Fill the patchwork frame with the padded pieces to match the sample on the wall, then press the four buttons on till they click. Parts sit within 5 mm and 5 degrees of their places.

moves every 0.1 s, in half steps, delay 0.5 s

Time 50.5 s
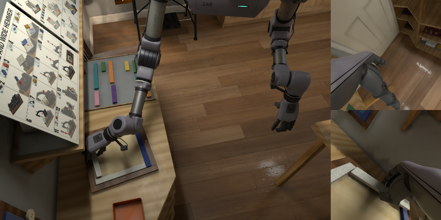C555 R414757369467594495414468461021t514528624i522564626m505564625r488541560l473538555e478689452 L619740409505592538512462592096t515512623i526395624m505394625r484394622l460398603e625683493

R499510504492498497500t501504499i500498499
R499506502494500498500t500502500i500499500m500499500
Rt500499500i500501500m500501500
hold
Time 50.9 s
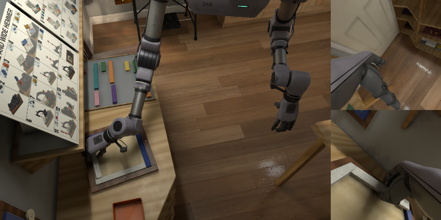C555 R414759368469595493412468464021t514528624i522563626m505564625r488541560l473538555e477688450 L619740409505592538512461592096t515512623i526395624m505394625r484394622l460398603e625683493

Rt500499500i500501500m500501500
Rt500498500i500501500m500501500
Rt500495500i500503500m500503500
Rt501493500i501506500m500505500r500500502l500500501
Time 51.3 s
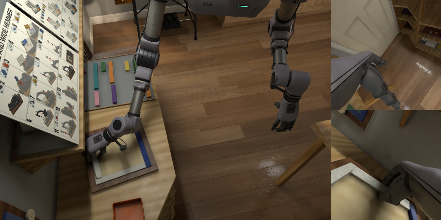C555 R414761369471595486412468465021t514528624i522564626m505564625r488541560l473538555e476689452 L619740409505592538512462592096t515512623i526395624m505394625r484394622l460398603e625683493

Rt501492500r500499504l500499503
Ri500503500m500502500r500499505l500499504
R497502501t501494501
R488498498t501494501i500499499r500500502l500500502
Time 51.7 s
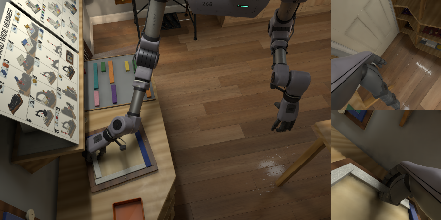C555 R414761369471595486412468466023t514527624i522566626m505566626r488541560l473538555e476689452 L619740409505592538512462592096t515512623i526395624m505394625r484394622l460398603e625683493

R479496493
R479498493r500500501
Rt501500500
R508500503t500502500
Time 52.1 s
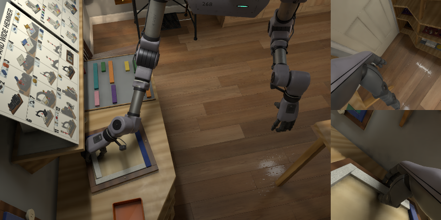C555 R414761368471595486412468466033t515523624i523571626m505571626r489540564l473537558e476689452 L619740409505592538512462592096t515512623i526395624m505394625r484394622l460398603e625683493

R521498507t500503500
R519488507t500504500
R511478506t499504500
R504482501
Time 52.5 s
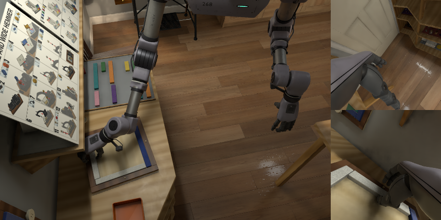C555 R410760367471595486412468466038t515517625i523570625m505571626r489540566l473538559e474688450 L619740409505592538512462592096t515512623i526395624m505394625r484394622l460398603e625683493

hold
Rt500501500
hold
R497496503
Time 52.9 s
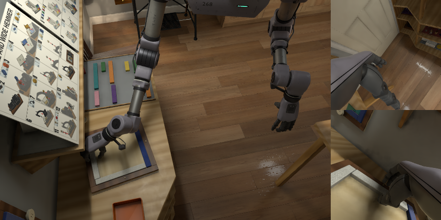C555 R414758369471595486412468466034t516521625i523570625m505571626r489540566l473538559e476689454 L619740409505592538512461592096t515512623i526395624m505394625r484394622l460398603e625683493

R491486518
R486476538503500497500
R476478566505500493500
R468486588503498491500
R464494600506498489500
